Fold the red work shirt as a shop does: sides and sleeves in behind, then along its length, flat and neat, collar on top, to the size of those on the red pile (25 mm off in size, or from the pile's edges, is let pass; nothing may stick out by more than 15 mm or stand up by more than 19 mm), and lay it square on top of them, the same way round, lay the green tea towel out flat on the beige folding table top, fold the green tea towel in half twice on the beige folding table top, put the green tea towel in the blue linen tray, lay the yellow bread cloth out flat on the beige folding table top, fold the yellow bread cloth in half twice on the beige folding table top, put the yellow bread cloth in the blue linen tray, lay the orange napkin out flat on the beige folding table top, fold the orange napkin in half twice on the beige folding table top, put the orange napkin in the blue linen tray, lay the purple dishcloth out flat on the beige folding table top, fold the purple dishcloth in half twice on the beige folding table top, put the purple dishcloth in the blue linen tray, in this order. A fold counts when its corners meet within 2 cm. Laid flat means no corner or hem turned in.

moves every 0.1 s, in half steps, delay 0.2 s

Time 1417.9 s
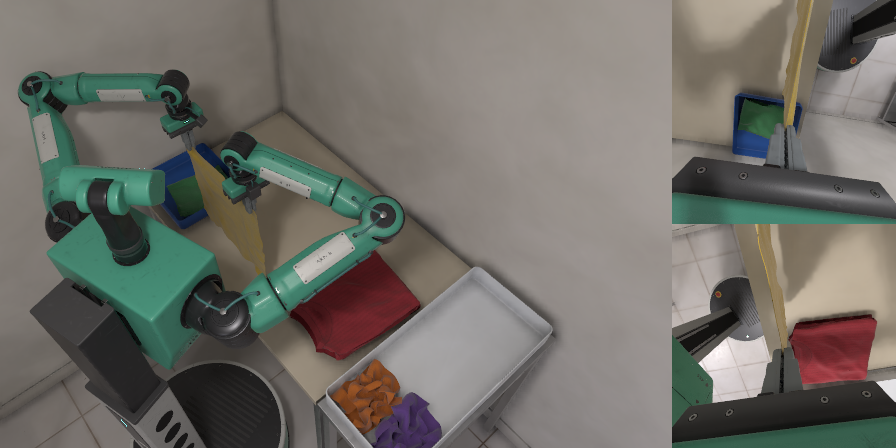C552 R441784485500600500577500564002e523747447 L391785545500600500423500436002e298740550

R524560517 L526560515
R529560520 L531560518
R534560524 L533558522
R536558525 L534556526e536516515
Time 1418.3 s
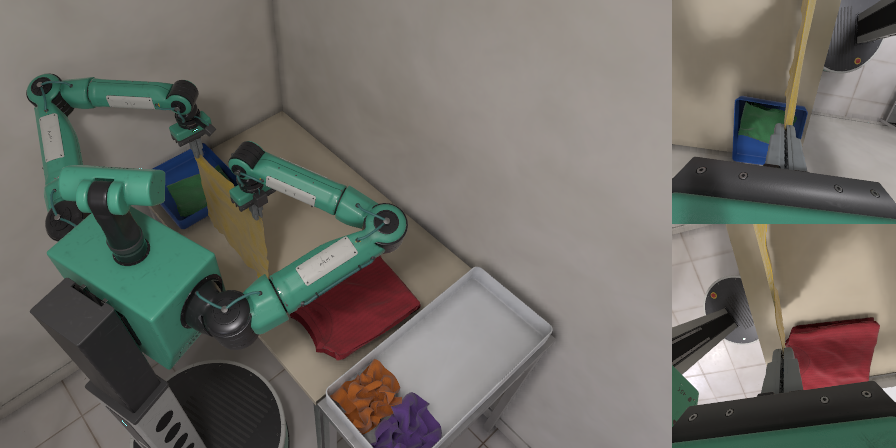C552 R445797489500600500577500564002e526757445 L396797548500600500424500436002e304745554

R536556529 L536556527
R536554529 L536554529
R536554529 L536554529
R536556527 L534554530
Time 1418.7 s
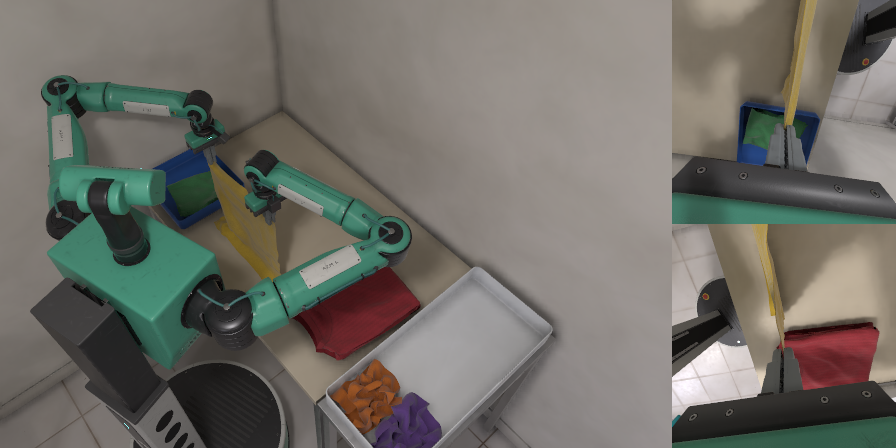C552 R453809495500600500577500564002e529765443 L403810554500600500423500436002e311749557

R536556527e507526489 L534556528
R536554527 L536554527
R534554530 L536554529
R534554530 L536554529
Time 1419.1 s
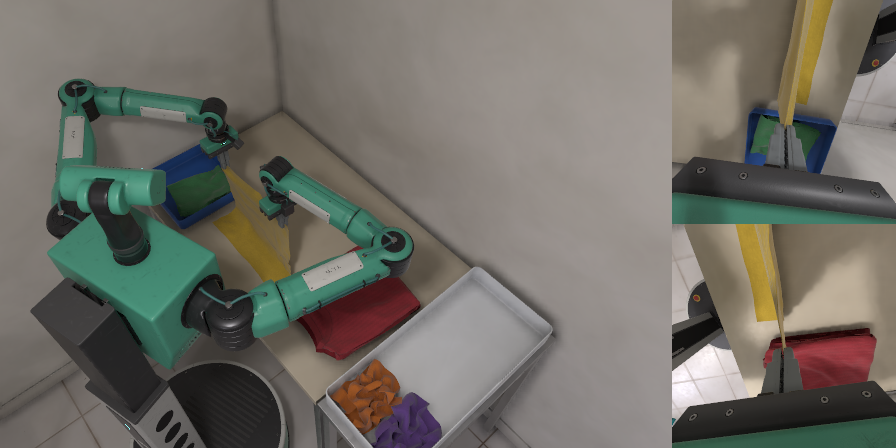C552 R460820501500600500577500564002e530770441 L410820560500600500423500436002e317753559

R536552529 L536554529
R538552529 L541554531
R541550531 L541550531
R541548533 L541548531e553524503
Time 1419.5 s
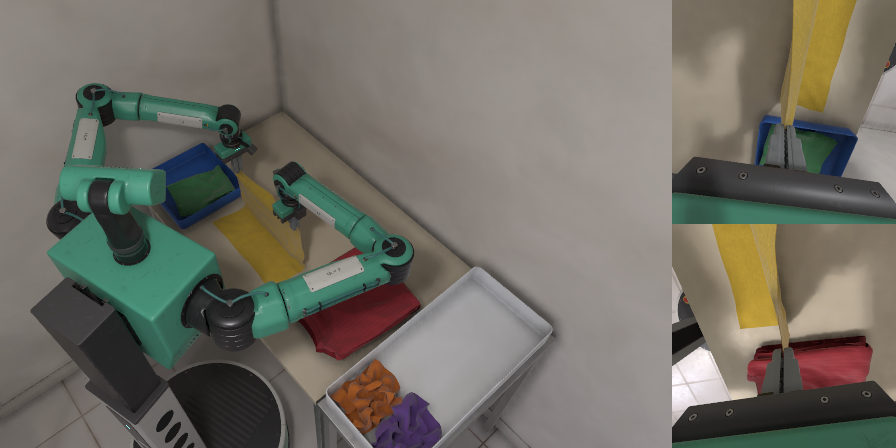C552 R467831507500600500577500564002e531776439 L418832567500600500423500436002e326759561

R541548533 L541546533
R543546533 L543544535
R545542534e493512509 L541544535
R543544535 L541546535
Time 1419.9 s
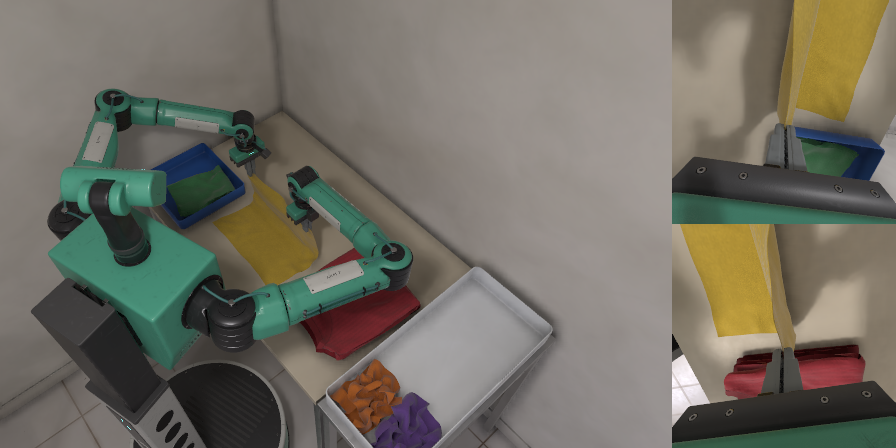C552 R477844515500600500577500564002e530783439 L428844575500600500423500436002e340766562

R543544535 L541544535
R543546535 L543546535
R543544535 L545544536
R543542536 L545544536
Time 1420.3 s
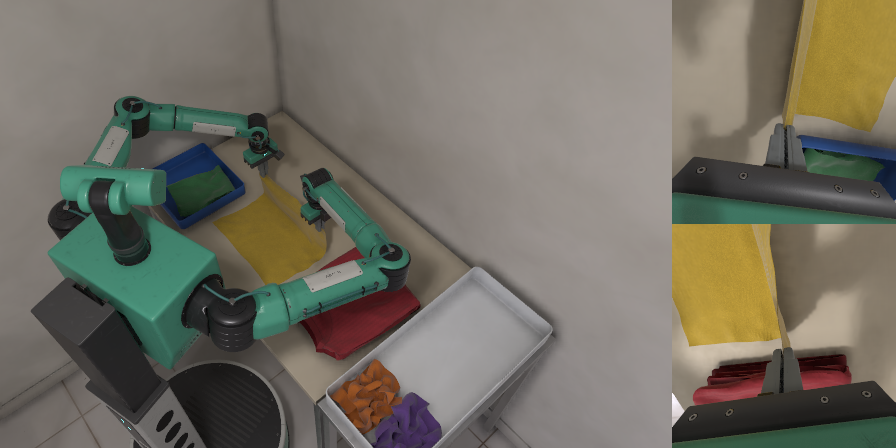C552 R485852522500600500577500564002e529785441 L435853582500600500423500436002e348771561

R545542536 L545542536
R545540536 L543538536
R547536536 L543536536
R541532533 L541528535
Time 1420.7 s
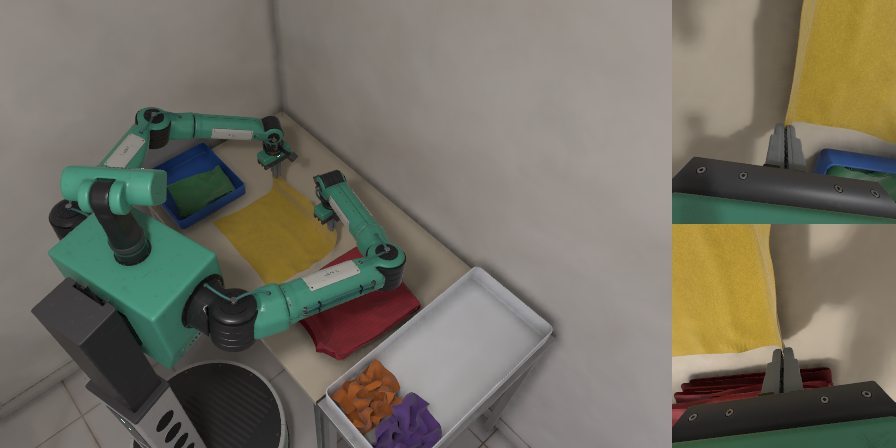C552 R495862530500600500577500564002e527789444 L445863590500600500423500436002e362779558

R536526529 L536524529
R523516523 L525514521
R514506512 L514508512
R505500505
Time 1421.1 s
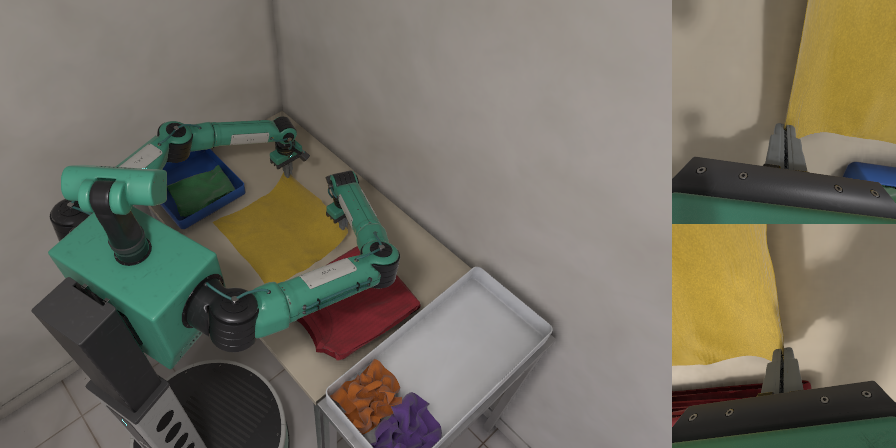C552 R504869537500600500577500564002e523793448 L454870597500600499423500436002e377787552

L500498498
R498498498
hold
hold
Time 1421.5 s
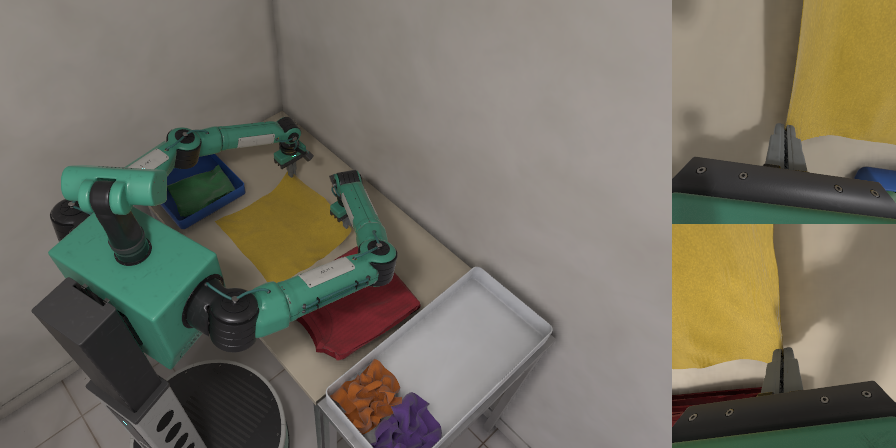C552 R506870540500600500577500564002e522793450 L457871599500600500423500436002e381789549

hold
R496498499 L494496497
L492496497
R496496501
hold
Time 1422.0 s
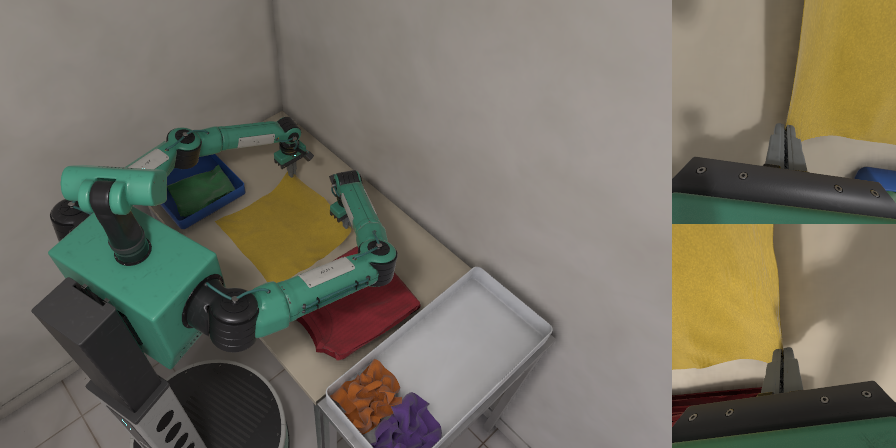C552 R506871539500600500577500564002e522793450 L456871599500600500423500436002e381789549

hold
hold
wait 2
R495494497 L495492497
R491488493 L491486493
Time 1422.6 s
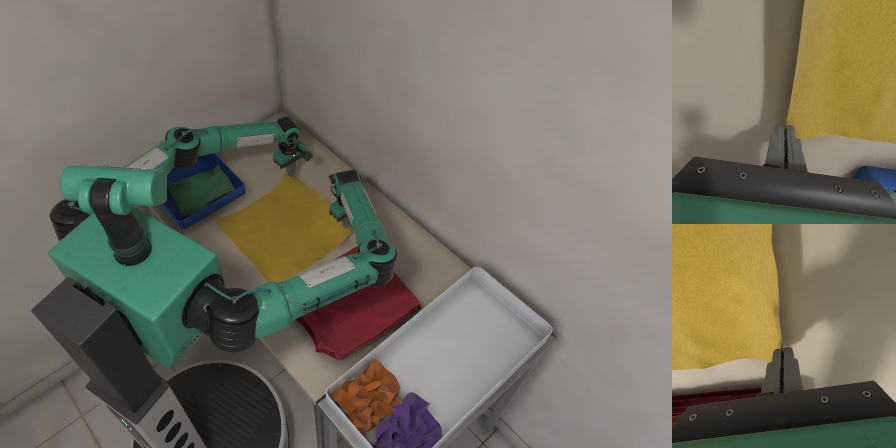C552 R506870540500600500577500564002e522793450 L456871599500600500423500436002e381789549

R486478488 L485476490
R480468485 L480468485
R473460479 L475460481
R470454476 L471454478
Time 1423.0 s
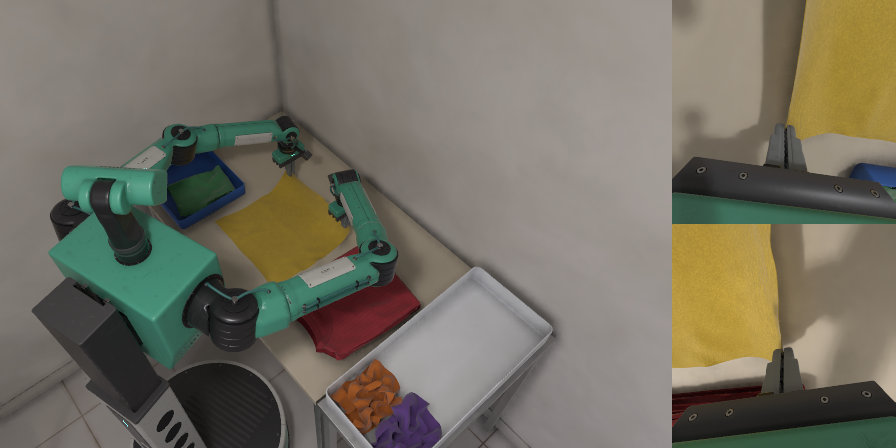C552 R504868538500600500577500564002e523792448 L454868598500600500424500436002e375785553

R468454474 L468454476
R466454474 L466452474
R466456470 L464456473
R463456469 L464458473
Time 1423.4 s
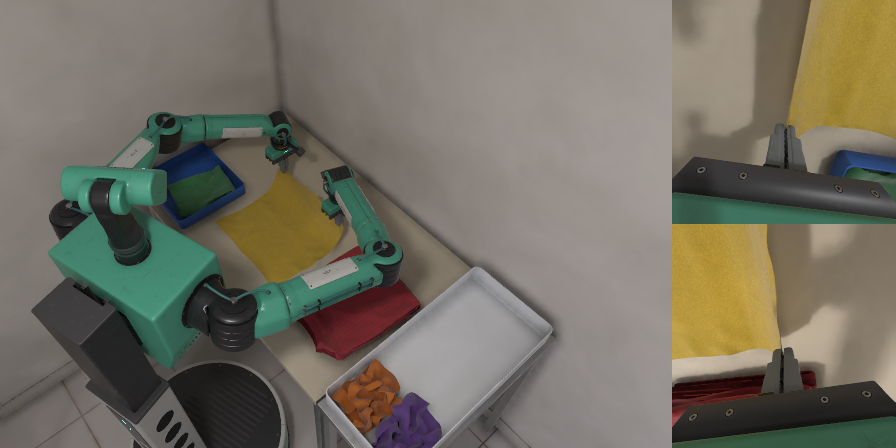C552 R498859534500600501577499564002e526788445 L449859594500600501424501436002e364777558

R463458467 L462460471
R463462467 L461462467
R459468467 L461466465
R459472465 L459472463
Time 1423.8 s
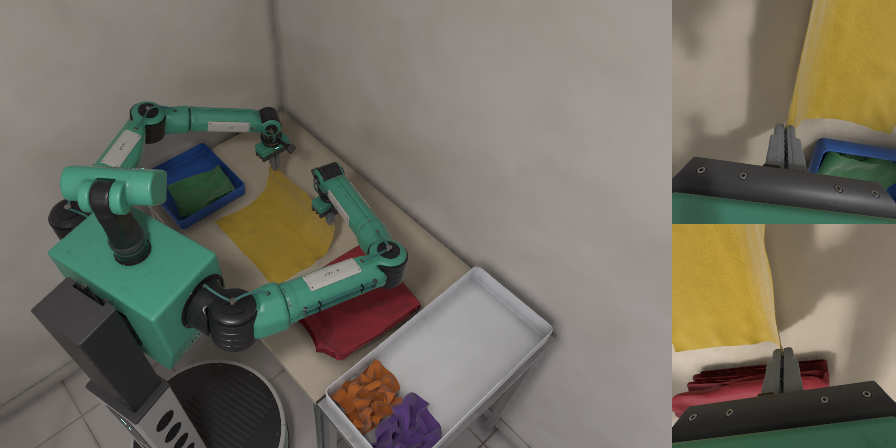C552 R492851528500600501577499564002e528785443 L443852589500600501424501436002e356773560

R459474463 L457476464
R457476464e504486497 L454478462e458478506
R459482465 L459480465
R466486470 L466482470
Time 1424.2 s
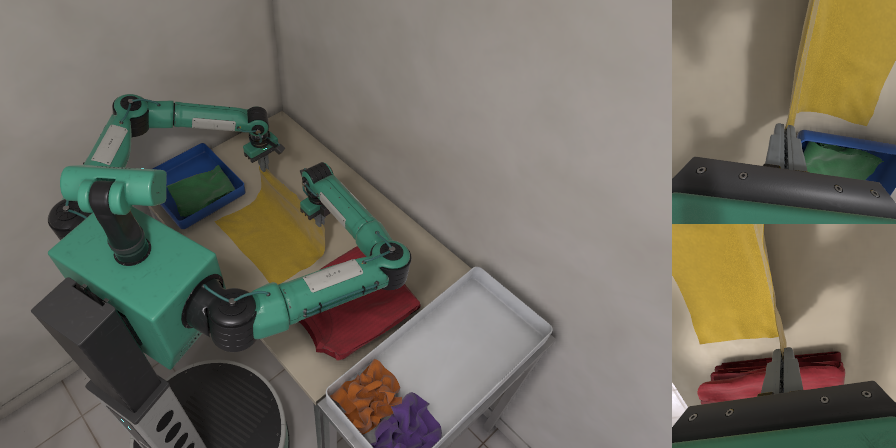C552 R482844520500600501577499564002e530782440 L433845581501600500423501436002e343766562

R477490479 L477490479
R486492488 L486492488
hold
R497498496
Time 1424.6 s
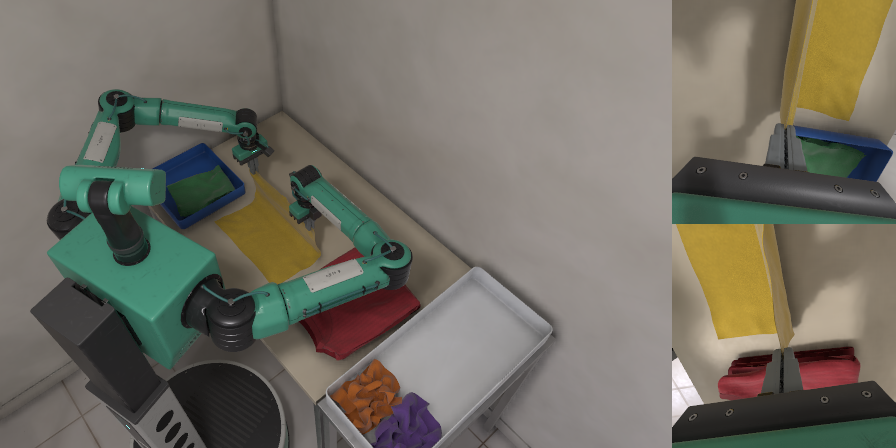C552 R476842515501600501577499564002e530781440 L427843575501600500423501436002e337764562

hold
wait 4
L500500498
hold
hold
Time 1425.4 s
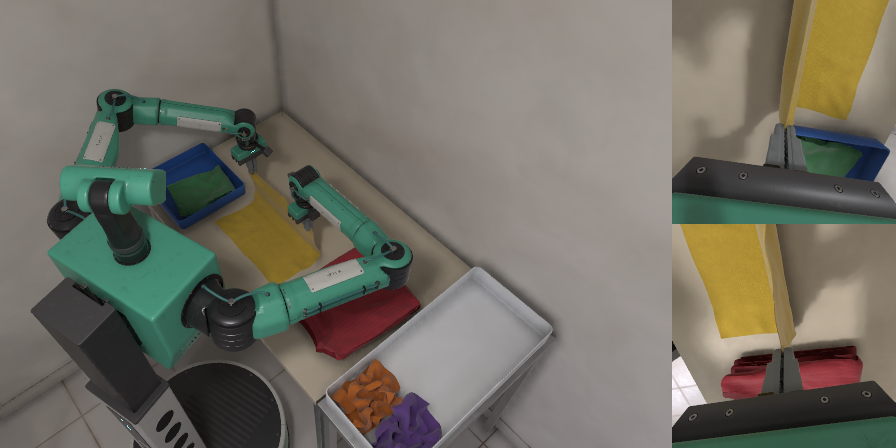C552 R476842515500600500577500564002e530781440 L427842575500600500423500436002e337764562

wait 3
R495500495 L495500495
R489502491 L491502491
R480506485 L480504485
R473508477 L473506477
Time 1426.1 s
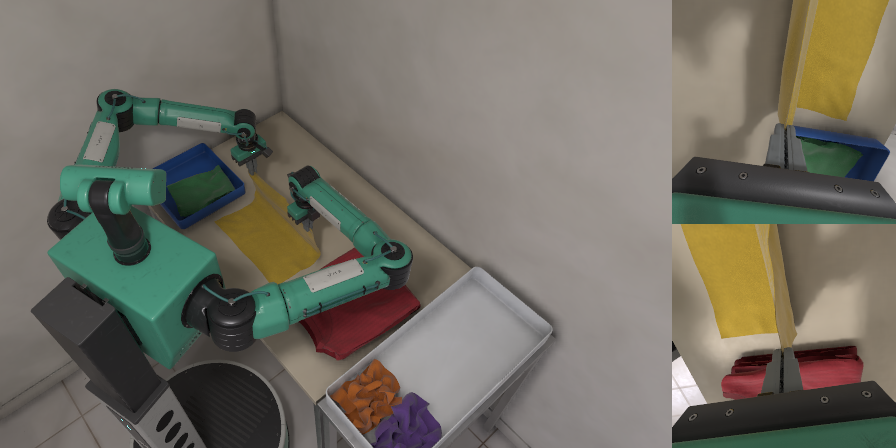C552 R475842514500600500577500564002e530781439 L426843575500600500424500436002e336764562

R464512473 L464510471
R459516469 L459514469
R459518469 L459518469
R459520469 L459520469
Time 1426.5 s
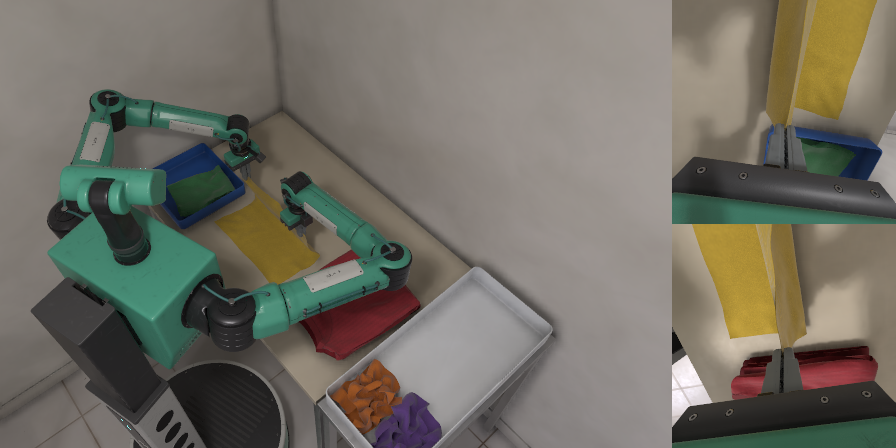C552 R469844510500600500577500564002e530782440 L420845570500600500423501436002e331764562

R461524469 L461522469
R461526469 L463522469
R464528471 L464526471
R464530473 L464530473
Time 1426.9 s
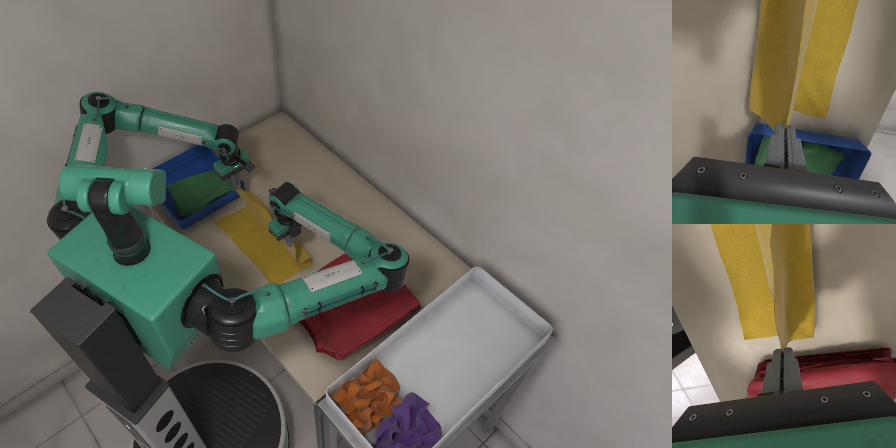C552 R461849504500600500577500564002e529786441 L412850564500600500423500436002e324766562

R466534474 L466534474e484510498
R468536476 L468536476
R473540479 L471540480
R475544481 L475544481
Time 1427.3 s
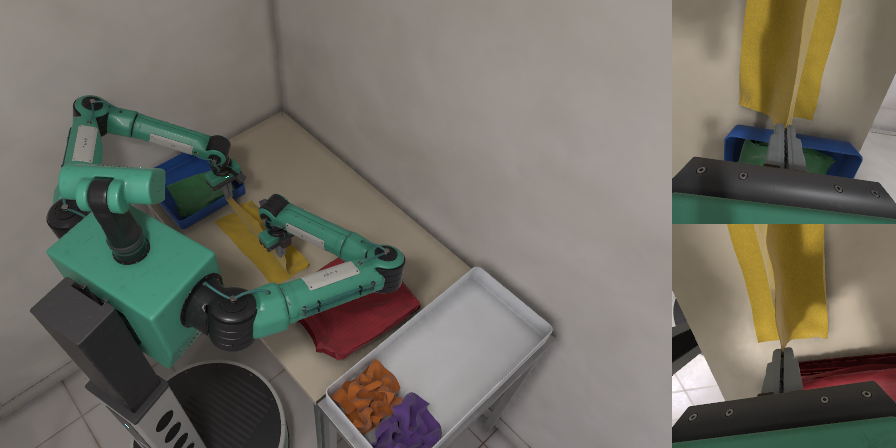C552 R453856499500600500577500564002e527790442 L405856559500600500423500436002e318769561

R478542485 L479542483
R479546483 L480546485
R484548486 L482548486
R486548490 L486546490
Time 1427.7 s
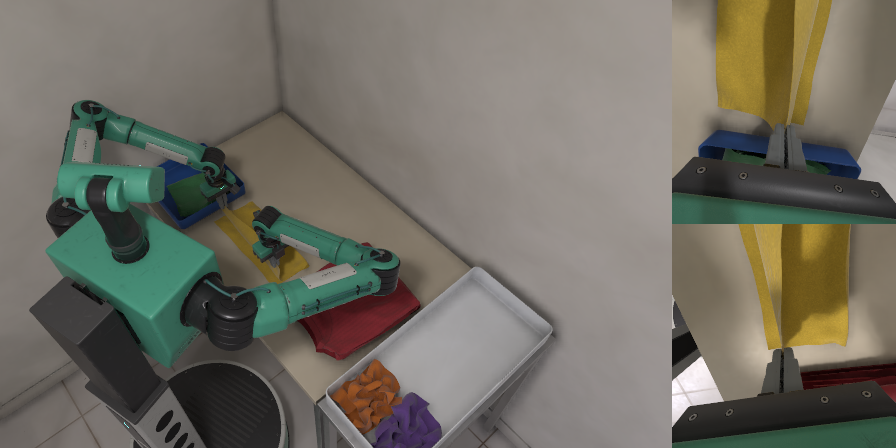C552 R448867495500600500577500564002e524797444 L399867555500600500423500436002e314774560

R491544493 L491544491e510520503
R493538493e495520505 L495538493
R497526494 L497526494
R500512498 L497512496
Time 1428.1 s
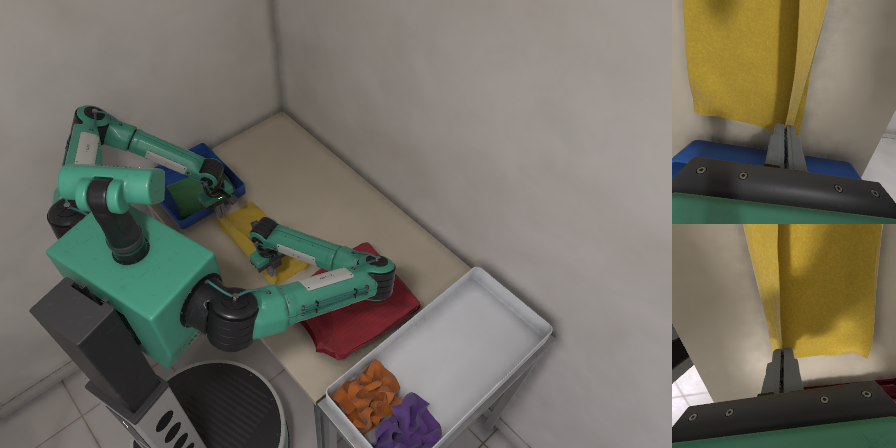C552 R446876494500600500577500564002e522802444 L397876553500600500424500436002e315777560

L497508496
R500500498
hold
hold
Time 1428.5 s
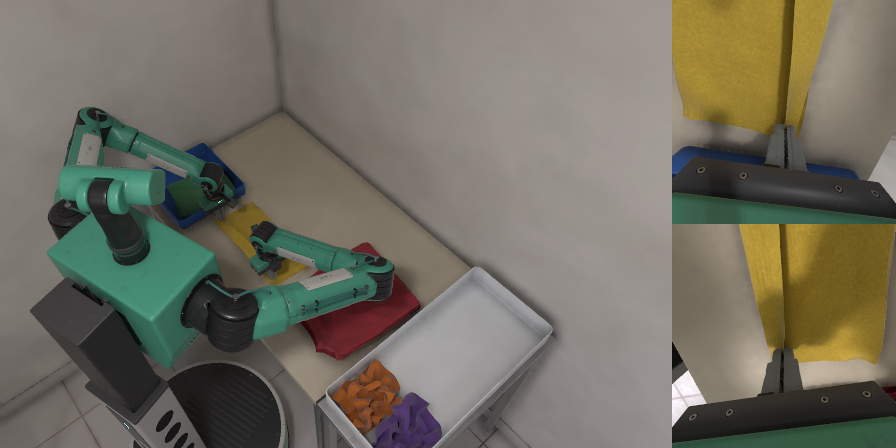C552 R445878493500600500577500564002e522804444 L397879553500600500424500436002e315779560

hold
hold
R502500498
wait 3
R502494500 L504492499
R506486503 L506486503
R515474510 L514474510
R520466515 L520466515
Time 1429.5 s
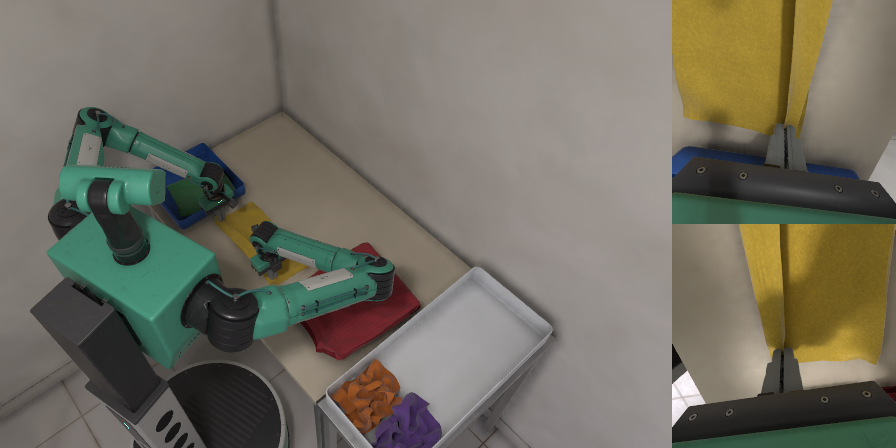C552 R446878494500600500577500564002e522803444 L397879553500600500423500436002e316779560

R525458519 L525456521
R529452522 L527450523
R532448524 L530448524
R532450524 L532448524
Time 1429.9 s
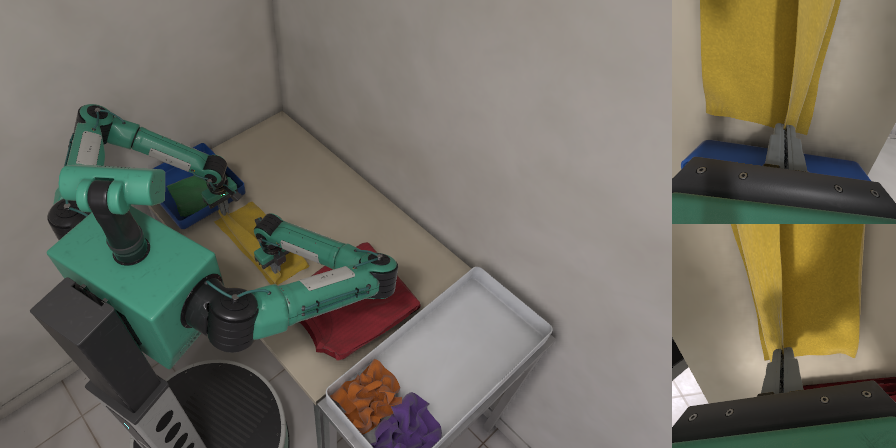C552 R450872497500600500577500564002e524799444 L401872557500600500424500436002e317776561

R534452526 L534450524
R536450525 L534452526
R536452525 L536454525
R536454527 L536452527
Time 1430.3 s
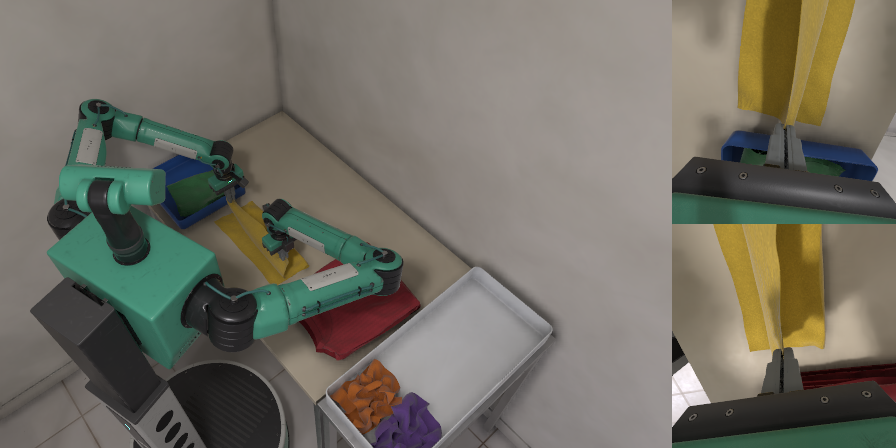C552 R457862503500600500577500564002e526793443 L407862562500600500424500436002e321772561

R536456527 L538452527e539478503
R538456529 L538456529
R540460529 L538460529
R543464533e502472502 L541466531
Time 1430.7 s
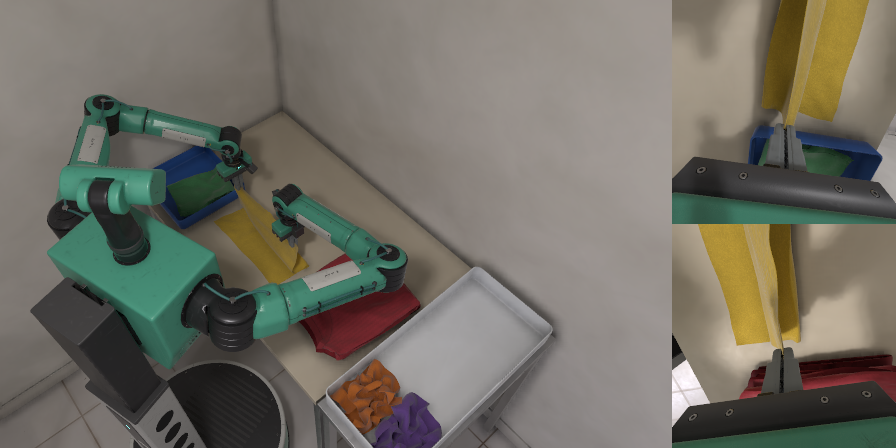C552 R464852509500600500577500564002e528787442 L415852568500600500424500436002e327768562

R543474533 L543476533
R545484534 L545484534
R547496534 L545496534
R547504536 L547502536
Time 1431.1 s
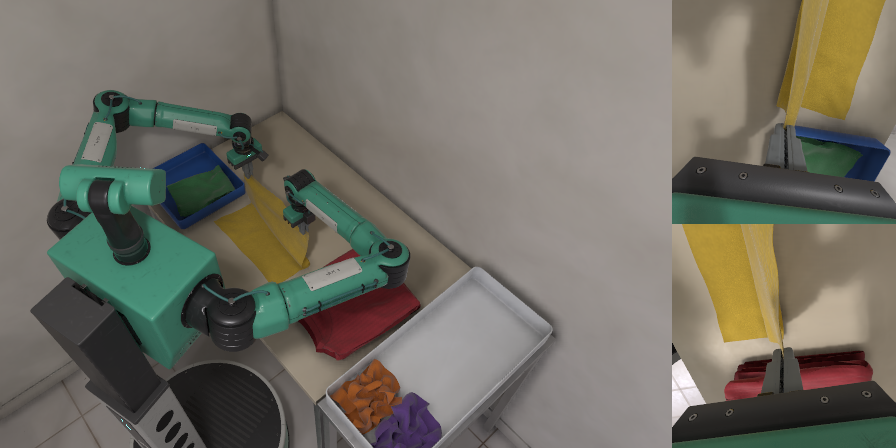C552 R473845516500600500577500564002e529782441 L424846575500600500423500436002e335765562

R547512536 L547512536
R545516536 L547516534
R541516531 L543516531
R534514526 L534514526
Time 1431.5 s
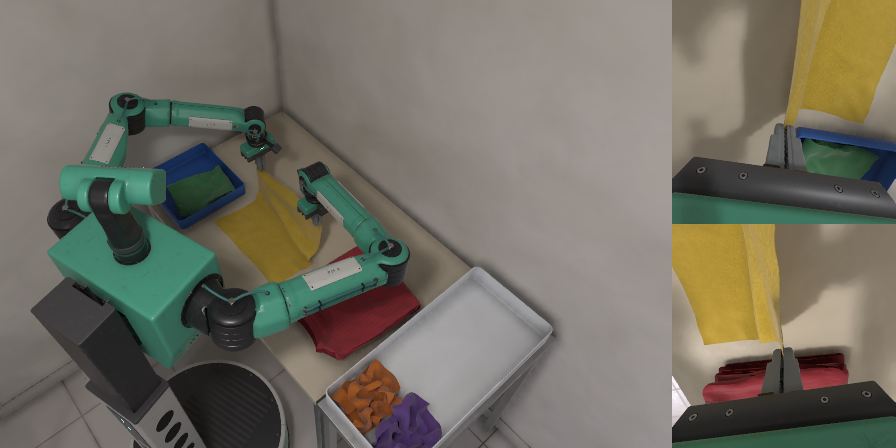C552 R485846524500600500577500564002e528782443 L435847584500600499423500436002e349769561

R524510517 L523510517
R513506508 L514504510
R504502501 L505502503
hold
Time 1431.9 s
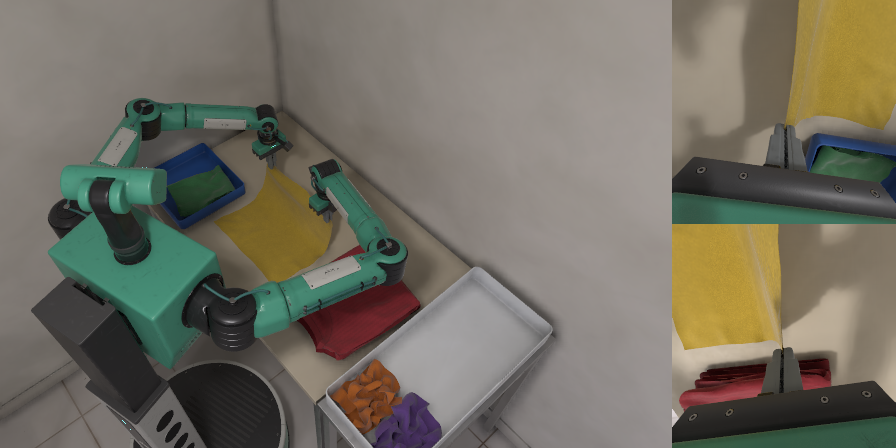C552 R491849529500600500577500564002e527783444 L442850589500600500424500436002e355771560

hold
hold
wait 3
R495496495 L493496495
R491494491 L488494489
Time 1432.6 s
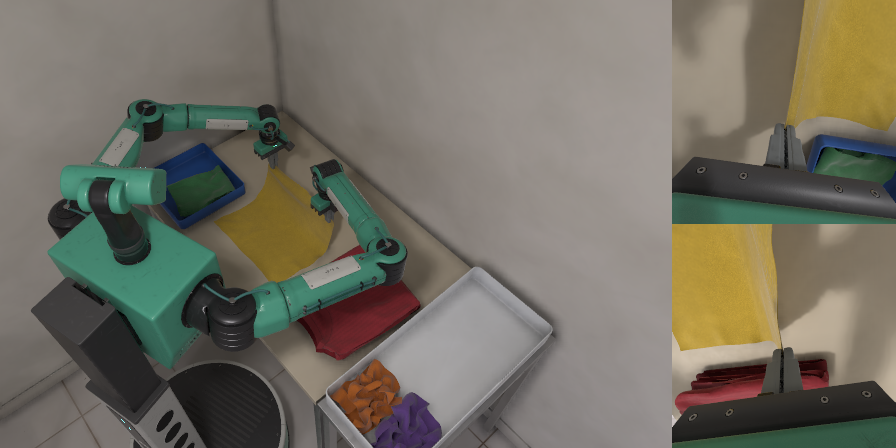C552 R492850530500600500577500564002e527784444 L442850590500600500423500436002e356772560

R480490485 L479490483
R471488478 L470488476
R464488471 L461488469
R461490467 L457488465
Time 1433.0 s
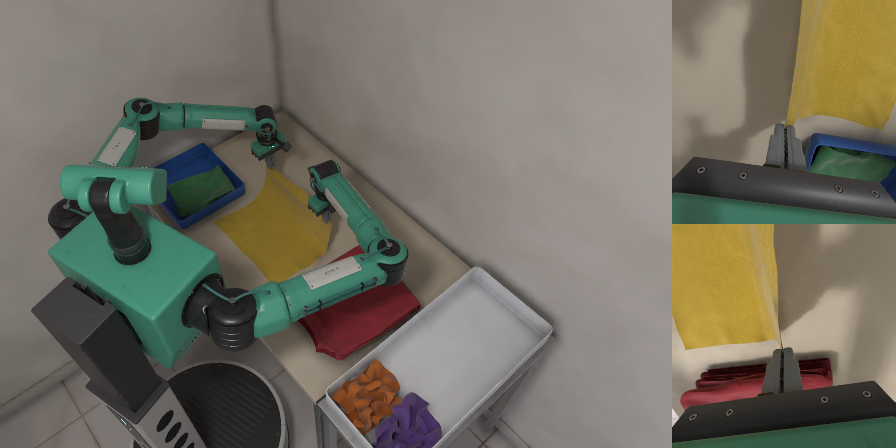C552 R488849527500600500577500564002e528783443 L439849587500600500424500436002e351770561

R457494465 L454492462
R457498465 L457498464
R459506465 L457506465
R459514467 L459510465
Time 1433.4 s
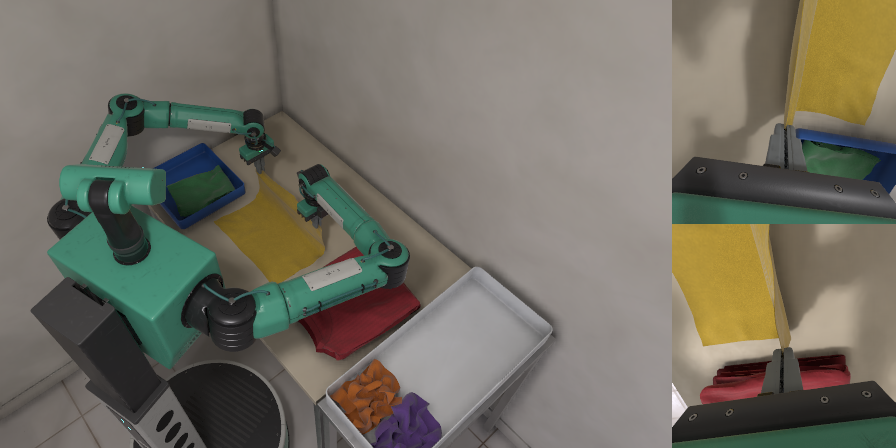C552 R480847520500600501577499564002e529783441 L430848579500600501424501436002e341768562

R459520467 L459518465
R461524467 L461524467e472504500
R464528471e497512505 L463528469
R464532473 L464530473
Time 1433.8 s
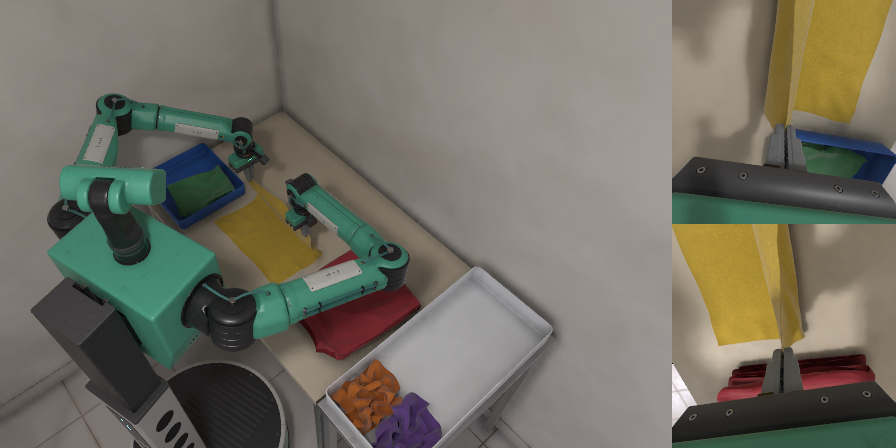C552 R472851515500600500577499564002e529785441 L422851573500600500423500436002e334768562

R464534473 L464534473
R464534471 L464536473
R464536471 L466536470
R466536472 L466536472
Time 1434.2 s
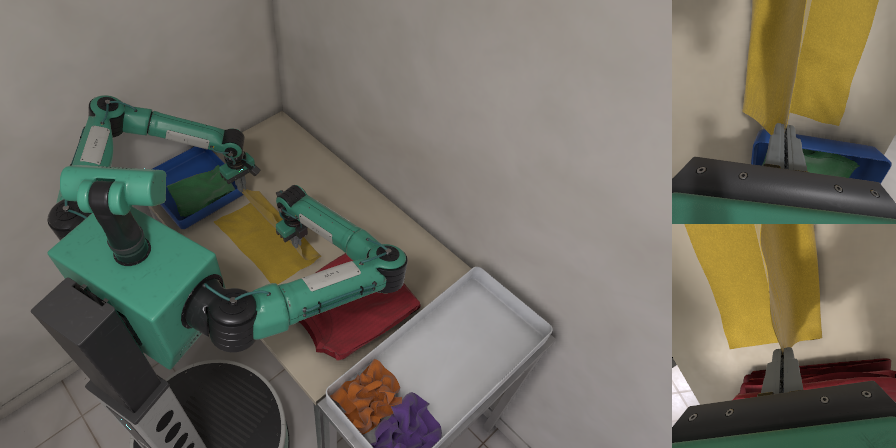C552 R465858509500600500577500564002e528788442 L415858568500600500423500436002e328770562

R466538474 L468536474
R468536474 L468538472
R468538472 L468538470
R468538470 L466538470e488512498
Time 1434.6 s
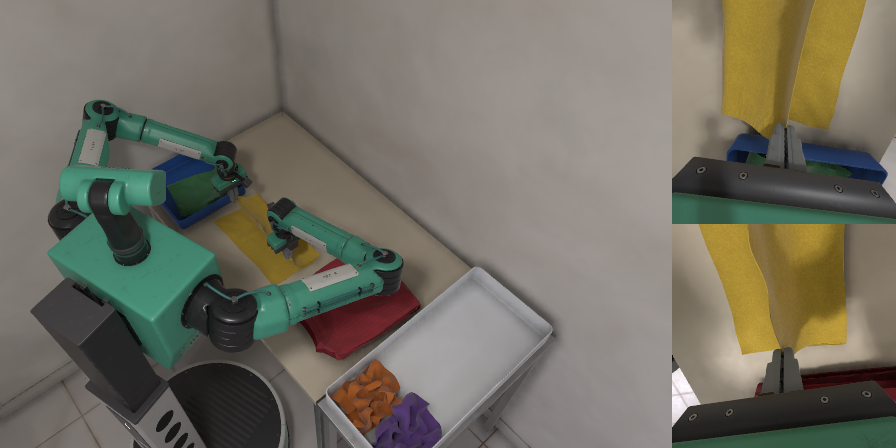C552 R457867503500600500577500564002e526795443 L407867562500600500424500436002e322774561

R466536470 L466536470
R468532470 L468532472
R470528474 L470528474
R472526475 L473524477
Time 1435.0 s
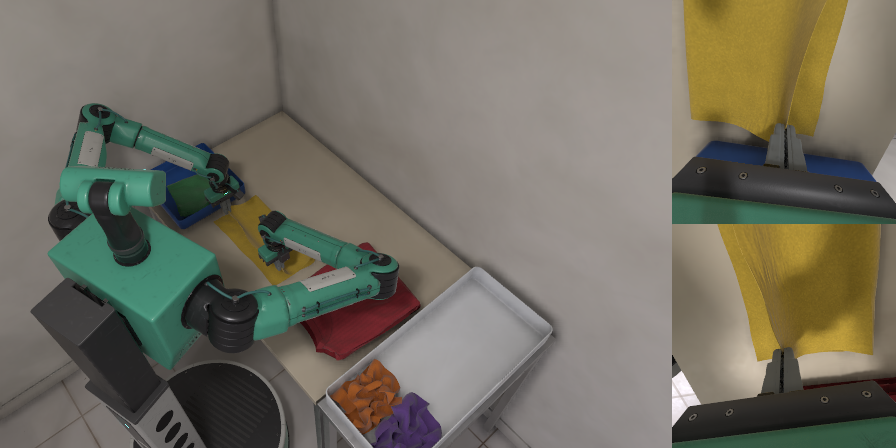C552 R450875497500600500577500564002e524801444 L400875556500600500424500436002e318777561

R479518481 L479516483
R488510487 L488508487
R495502495 L495502493
hold
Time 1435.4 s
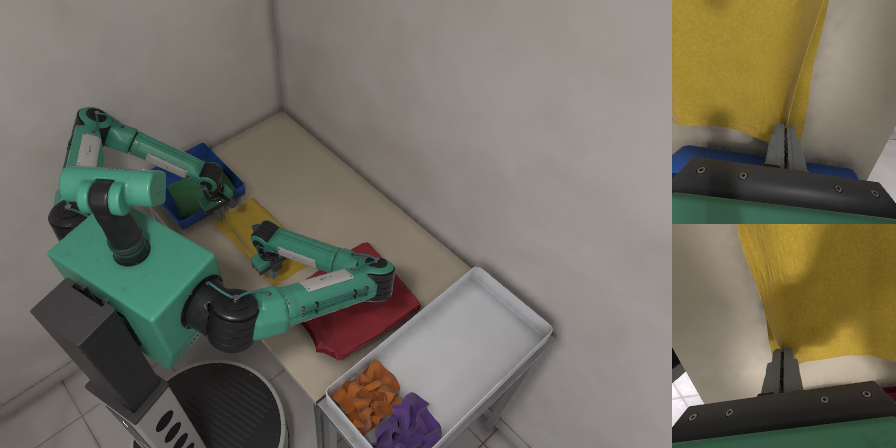C552 R446879494500600500577500564002e522805444 L396879553500600500423500436002e315779560

hold
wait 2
R500498498500500500510 L500498498500500500514
L500498498500500500510
hold
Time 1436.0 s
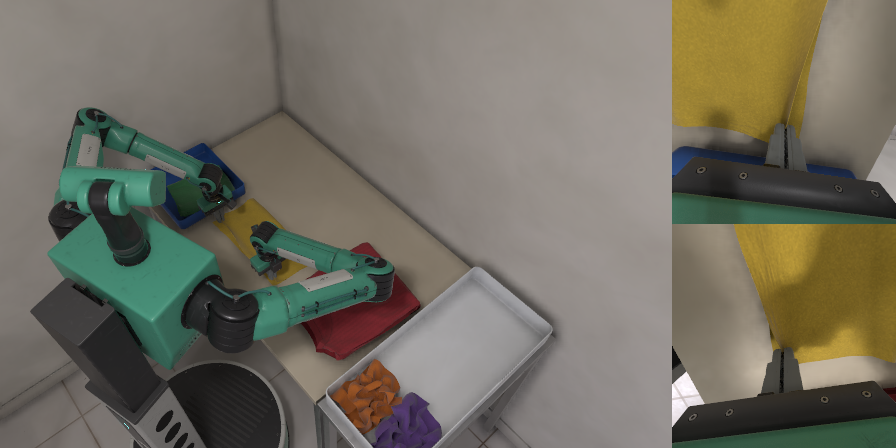C552 R446879494500600500577500564002e522805444 L396879552500600500423500436002e314779560

hold
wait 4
R499498496 L497498496
R497496494500500500505 L495496495500500500505
R493490493 L493490493
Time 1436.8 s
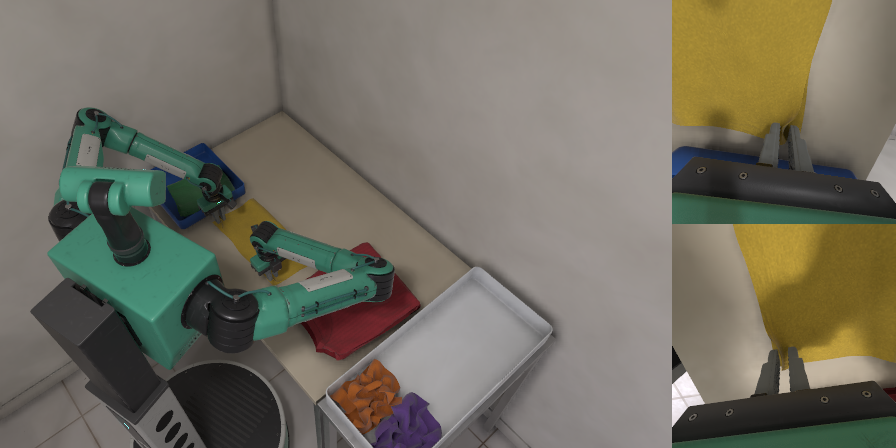C552 R446879494500600500577500564012e522805444 L396879552500600500423500436012e314779560

R491484493 L491484491
R491480493 L491480491
R493476493 L493478491
R495472495 L495474493
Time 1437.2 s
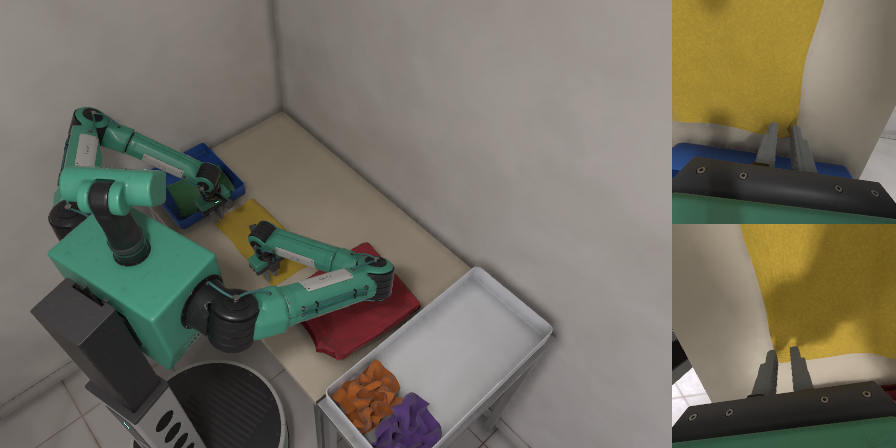C552 R444877493500600500577500564017e522804445 L394877551500600500423500436017e313778560

R497472496 L497472494
R497472496 L497470496
R499472496500500500505e503480504 L499470496500500500505
R499470496 L499470496
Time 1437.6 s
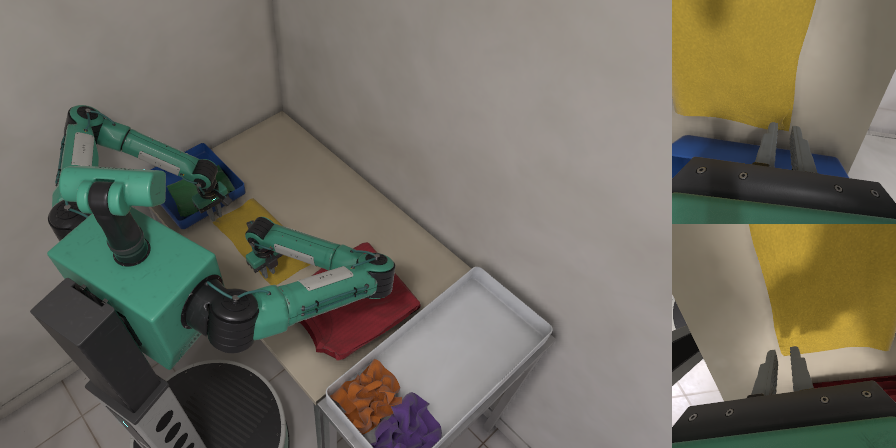C552 R443872492500600500577500564017e522802445 L393872550500600500424500436017e310776559

R499472496 L500470498
R499476496 L500472498
R500478498 L500476498
R500484498 L500484498
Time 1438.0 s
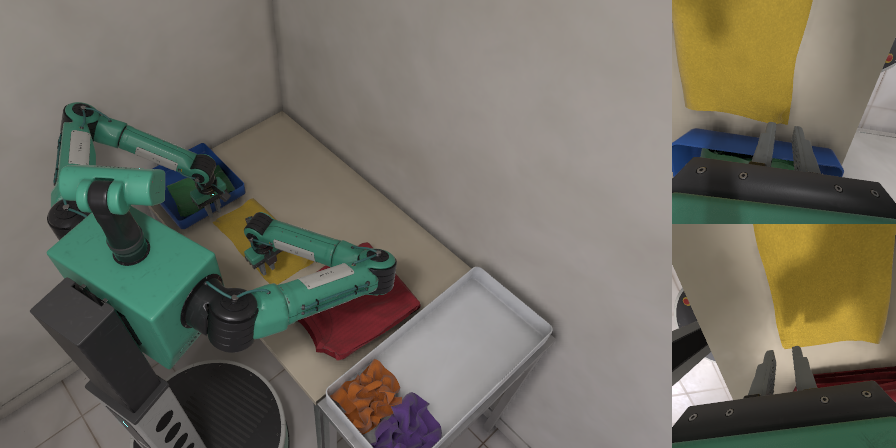C552 R443866492500600500577500564022e523799446 L393866550500600500424500436022e308773559

R500488498 L500488498500500502503
R500494498500500500503
L500496498500500500495
R500500498500500500496
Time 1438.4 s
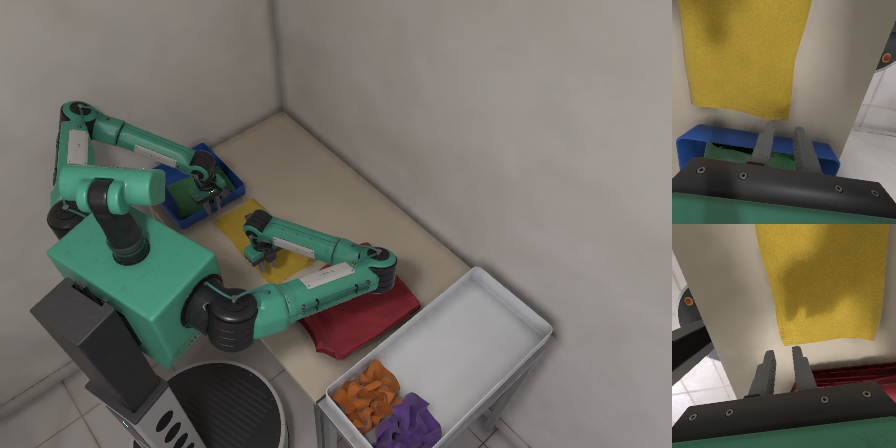C552 R443863492500600500577500564023e523797446 L393863550500600500424500436025e308772559

hold
hold
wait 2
R500496498e502500502 Le504498501
Re502504502 L501496496e502504502
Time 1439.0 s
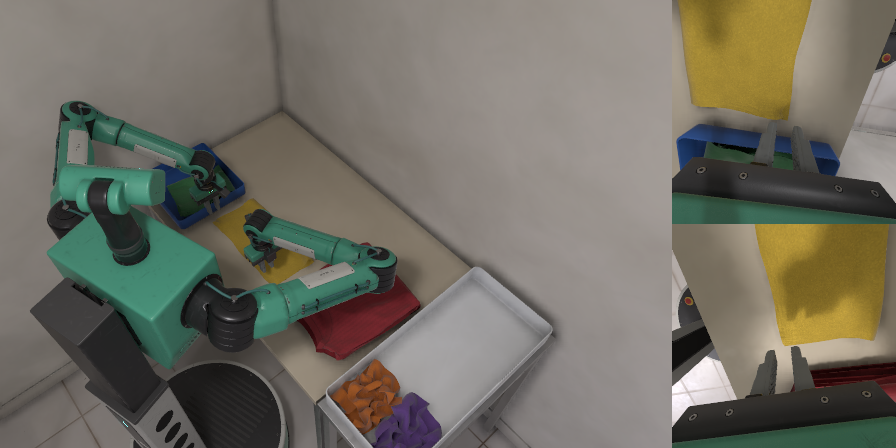C552 R443863492500600500577500564019e523797446 L393863550500600500424500436020e307772559

Re502510502 Le500512500
Re504514501 L500496498e496516499
Re505516503 Le496518499
Re505518503 Le494522499
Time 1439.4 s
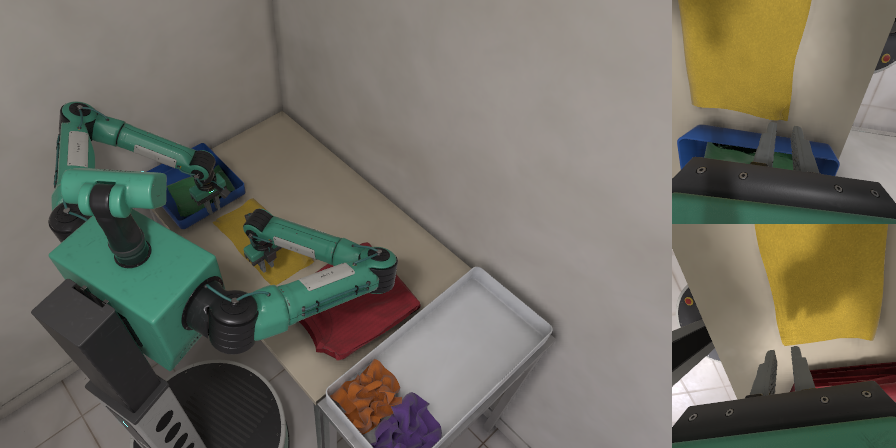C552 R443863492500600500577500564019e523799447 L393863550500600500424500436020e307773558

Re505518503 Le494524497
Re505518503 Le495524497
Re503520504 Le496524499
Re502518502 Le497522496
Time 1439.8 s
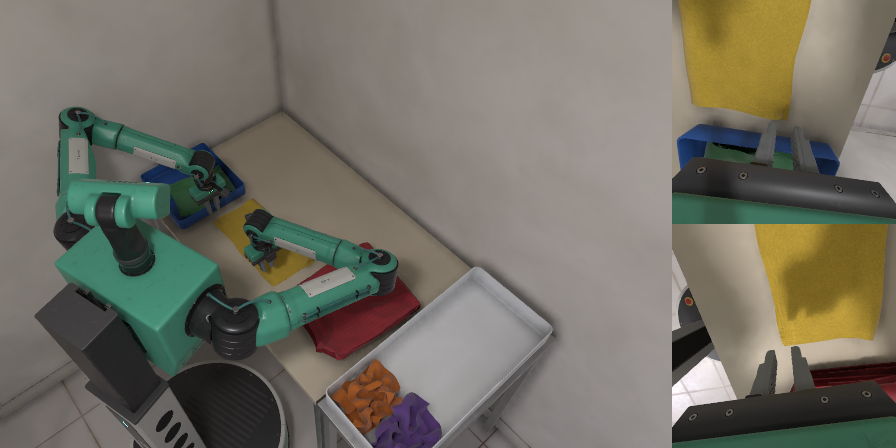C552 R443863492500600500577500564019e524802448 L393863550500600500424500436020e305778558

Re502516502 L500500498e498522498
Re502516502 Le498520498
R502500498e502512502 Le500516498
hold
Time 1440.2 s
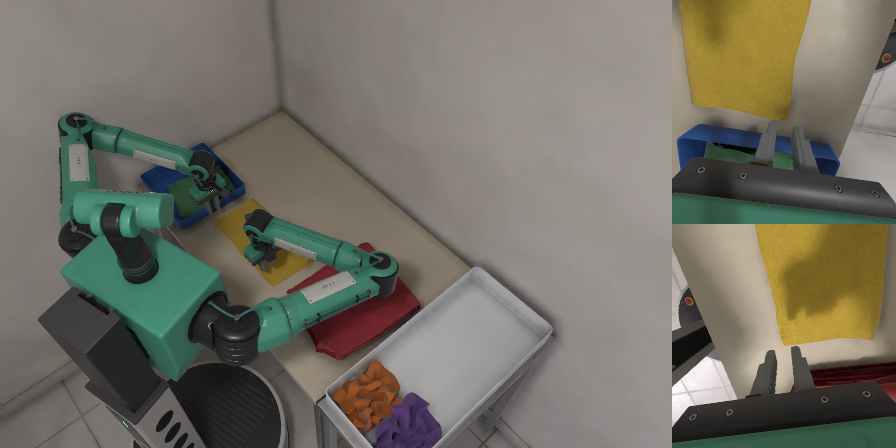C552 R443863492500600500577500564019e525806448 L393863550500600500424500436020e304782557

R500500498
hold
hold
hold
